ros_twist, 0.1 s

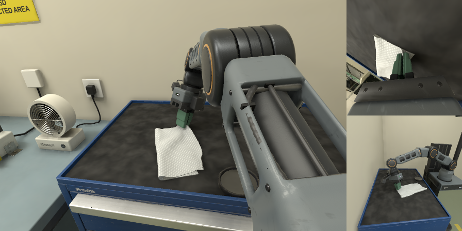R 278 -540 25, 25 28 -93, -61 -70 -37, 2. Camera 163 5 343, 23 -86 -46, -97 -21 -8

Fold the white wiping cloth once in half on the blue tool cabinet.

twist: {linear: {x: 0.000, y: 0.000, z: 0.000}, angular: {x: 0.00, y: 0.00, z: 0.00}}
gripper: {position: 0.019}
